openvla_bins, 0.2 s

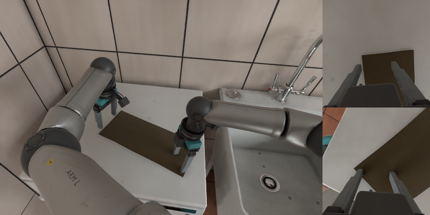R 63 177 593, -15 75 64, -29 -66 70, 59. L -205 43 665, -17 66 73, 47 -60 65, 66. Camera 553, 1 -73 -69

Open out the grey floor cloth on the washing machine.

128 129 129 128 128 128 188 128 128 128 128 128 128 212
